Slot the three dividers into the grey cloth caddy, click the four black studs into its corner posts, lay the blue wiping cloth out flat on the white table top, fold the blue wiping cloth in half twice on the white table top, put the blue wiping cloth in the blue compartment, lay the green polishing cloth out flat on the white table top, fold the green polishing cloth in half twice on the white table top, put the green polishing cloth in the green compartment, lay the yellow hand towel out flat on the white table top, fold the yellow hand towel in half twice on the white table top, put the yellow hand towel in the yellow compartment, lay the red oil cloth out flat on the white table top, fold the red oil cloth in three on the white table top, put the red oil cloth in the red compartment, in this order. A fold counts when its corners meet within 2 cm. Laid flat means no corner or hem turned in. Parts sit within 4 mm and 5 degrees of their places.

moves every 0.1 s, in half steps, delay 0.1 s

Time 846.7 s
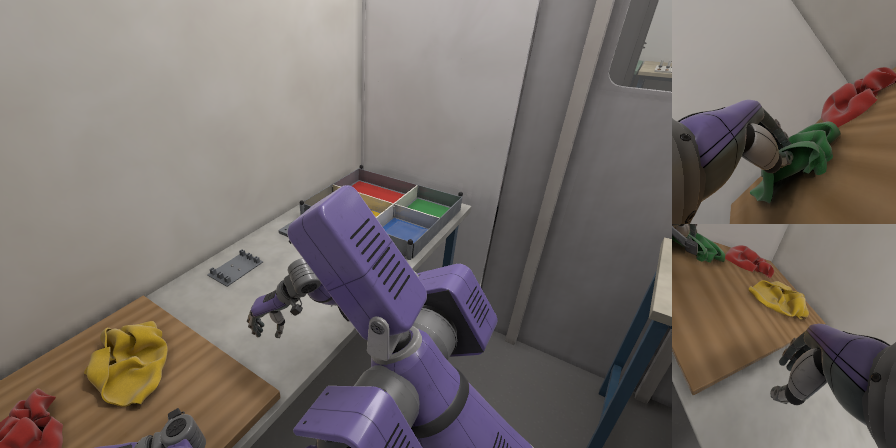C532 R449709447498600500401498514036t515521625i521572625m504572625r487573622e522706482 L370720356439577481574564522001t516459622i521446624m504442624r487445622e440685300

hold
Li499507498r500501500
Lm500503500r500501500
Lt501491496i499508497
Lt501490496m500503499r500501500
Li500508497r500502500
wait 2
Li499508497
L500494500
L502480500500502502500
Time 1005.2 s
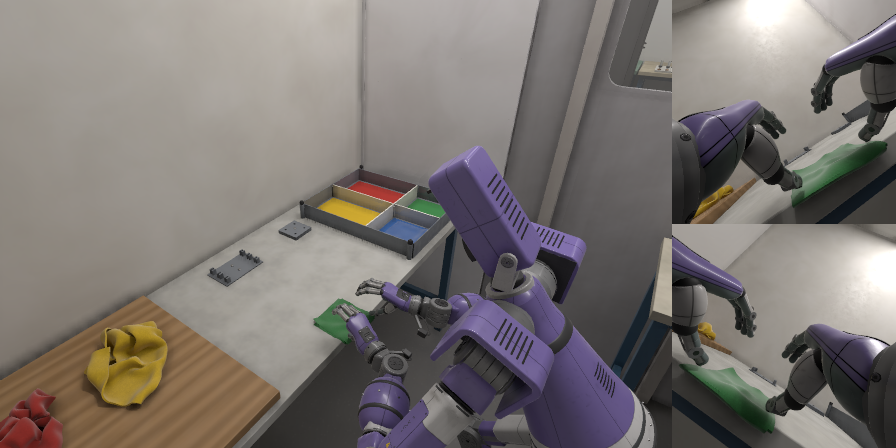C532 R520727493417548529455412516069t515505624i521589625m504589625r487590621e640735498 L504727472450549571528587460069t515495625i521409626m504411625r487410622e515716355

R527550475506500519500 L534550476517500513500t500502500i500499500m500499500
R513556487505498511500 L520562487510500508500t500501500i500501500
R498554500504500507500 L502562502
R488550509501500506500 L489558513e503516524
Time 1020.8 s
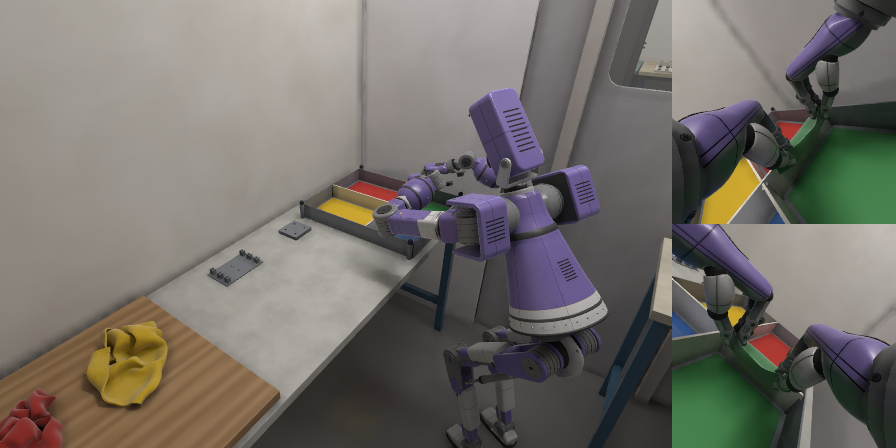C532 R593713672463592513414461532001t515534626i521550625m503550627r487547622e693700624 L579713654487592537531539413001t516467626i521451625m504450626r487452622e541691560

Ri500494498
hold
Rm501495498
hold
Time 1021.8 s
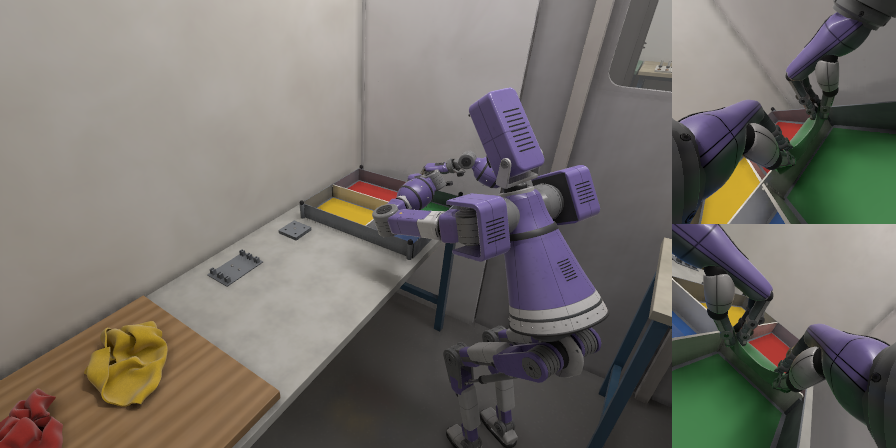C532 R593713672463592513414461532001t516534626i522551626m504550627r487547622e693700624 L579713654487592537531539413001t516467626i521451625m504450626r487452622e541691560

R518520488495498489500 L520516487489500496500
R521524485495498487500 L523524485487500497500e506500509
R525526484495500485500t500516495i499492497m501494497 L525528482485502495500
R525526484495500485500t500518495 L526528480484502493500t500485496
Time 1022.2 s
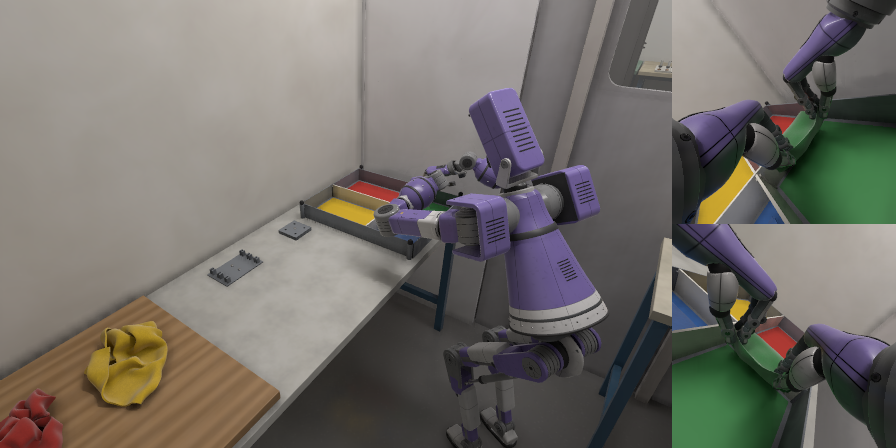C532 R597717670470595510411468532001t516534626i522551626m504550627r487547622e695700624 L583716651489595530532532411001t516467626i521451625m504450626r487452622e542691562

R523524485495498485500t500519494i498491497 L525526482485500495500t500484495i499507497m500503498
R521522485495498487500t500521493i498490496m500493496 L523522485487500497500t500482495i499508497m500504498
R522520487495498487500t500522493 L521520485487502497500t500481494
R520520487497498486500i499489496 L521518485487502495500t500480494i499509497
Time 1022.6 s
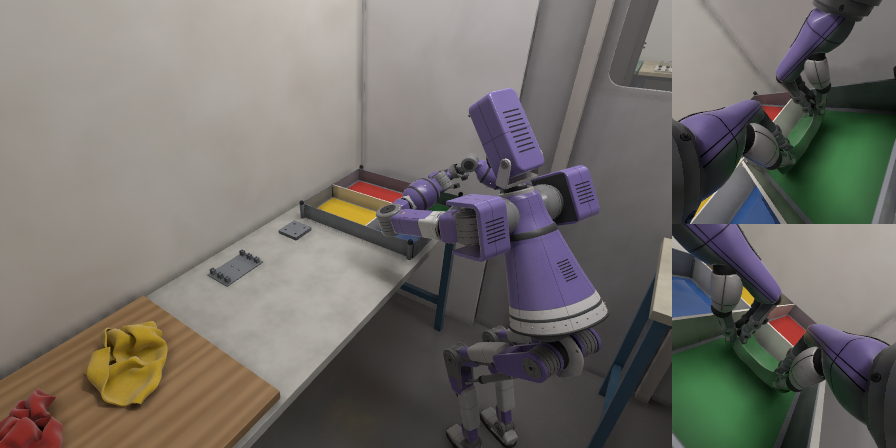C532 R602722666480598506408479532001t516535626i521551626m504550627r487547622e697700624 L589722647493598520532521408001t516466626i521451625m504450626r487452622e544693564

R518518488497498488500 L517518486487502495500t500479493i499510496m500505498
R516520488495498489500 L516520488489502496500
R516520488495500489500 L516520490489502496500
R516518490498500490500 L514520491491502498500m501505497
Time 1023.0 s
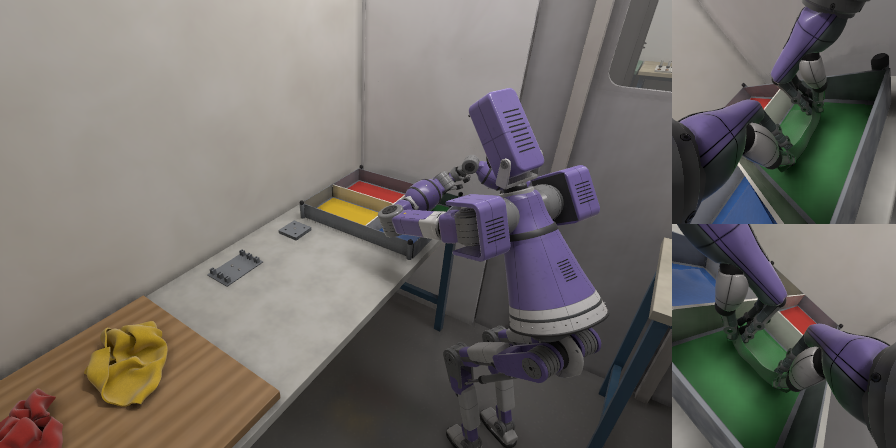C532 R606727663489599503406489531000t517535626i522551626m503549627r487547622e699700624 L593726644497599511531511406001t516465626i522449626m503450626r487452622e546694565

R514516489498500492500 L512518491493500497500
R510516490499498494500 L510516490493500497500
R508512492499498494500e506494501 L508512492494500499500
R507508494497500497500 L507508496496500499500t500481494
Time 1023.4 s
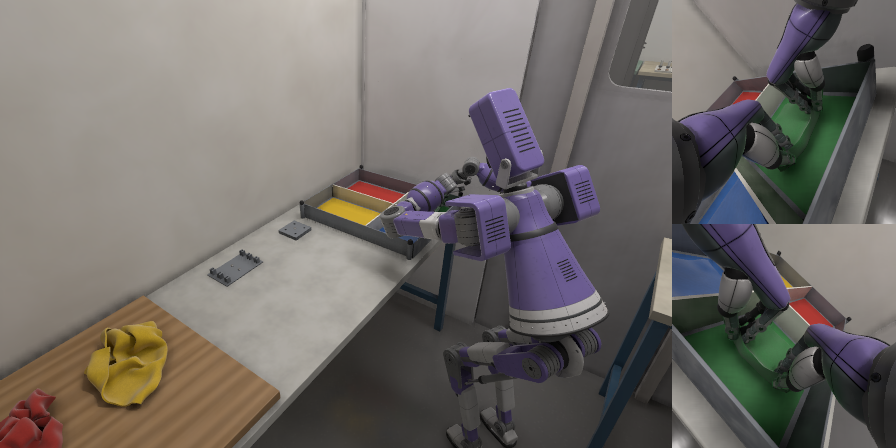C532 R609730660495600502405495531000t517535626i522551626m503549627r487547622e700700623 L596730641499600505531505405001t517465626i523449626m504450626r487452622e548696566

L505504497t500480493
R502502500500500498500
Rt499517495i498491497m501494498 L500500500t499484495i498509496m500504498
Rt499514496i499493498m501495498 Lt499487496i498508497m500503498
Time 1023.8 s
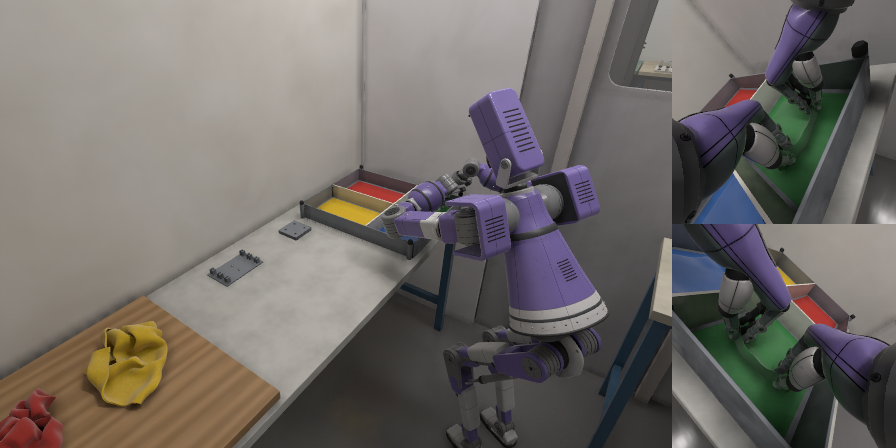C532 R610732659497600501405497531000t517535626i522551626m503549627r487547622e701699623 L597731641499600503531503405001t517465626i523449626m504450626r487452622e549696566

hold
R500502500 L500502500
R500506500 L500506500i499508497m500503499
Rt499510497i499497499m501500498r500504500 Lt499492497i499504498m500499499r500496500
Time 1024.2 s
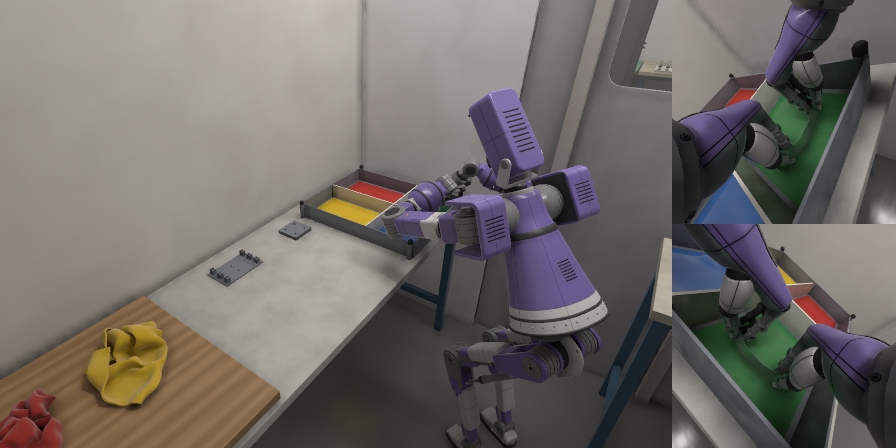C532 R610732659497600501405497531000t516535626i522551626m503549627r487547622e701699623 L597732641499600503531503405001t516465626i522448626m504450626r487452622e549696566

Rt499509497i499498499 L498502500498500500500t499493498i499501499
R500496500t499501498i499508500m501508499r500507499 L498496500t499500499i499492500m500492500r500490500
R500490502500500498500t498505498i499500499m500502499r500504500 L500490502t499497499i499498499m500497500r500494500
R500482502t498500499i499505499m500507499r500508500 L500484500t499503499i499493499m501492500r500492499e497486503
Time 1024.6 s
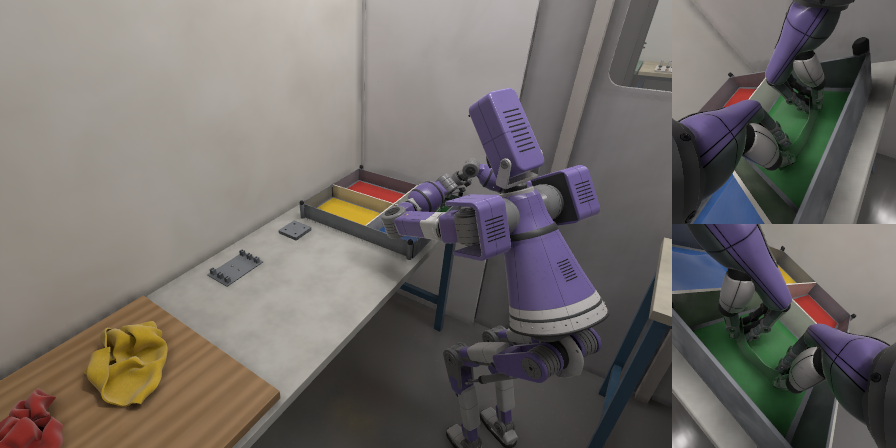C532 R610732660498600501405498531003t516537625i521555626m504554626r487552621e701700623 L597732641499600502531502405005t516464625i521444626m504444625r487446622e549696566

R502478500t499500499i500501499m500502499r500504501 L500480498t499500499i500498499m501498500r500497500
R502476498t499493500i500508499m500508500r500508500 L502476498t499506500i500493500m500493500r500493500
R503476495t500488500i500511500m500511500r500509500 L504474499t500511500i500490500m500490500r500490500
R503466495t500486500i500513500m500513500r501509500 L504466499t500512500i500489500m500489500r500490500
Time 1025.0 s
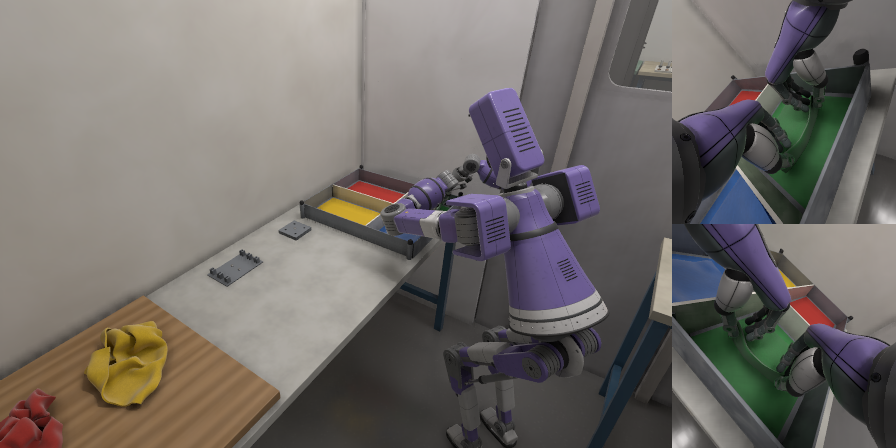C532 R611727659498600501405498531011t514534624i521560625m504561625r487560622e701698624 L597727641499600502531502405013t515467624i521438625m504439625r487439622e549694567

R505456495r500510500 L503458497m500492500r500492500
R505452495 L503452495
R503452495 L503452495
R501446496 L503450497r500499500e498468511
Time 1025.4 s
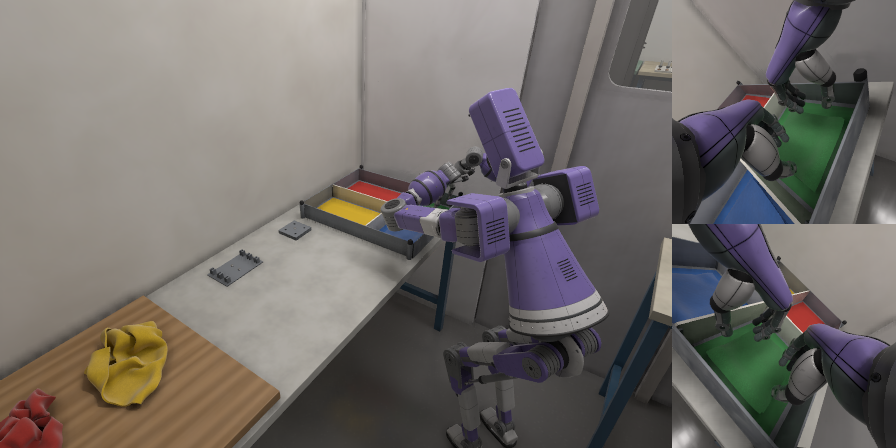C532 R612718658498600501405498532034t515523624i521571625m504571625r487571621e701694625 L598718640499600502531502405033t515477624i521429625m504429625r487429622e549690569

R503448495 L502452500
R504458499 L502460500
R502472502 L502472500
R500486500 L502482502
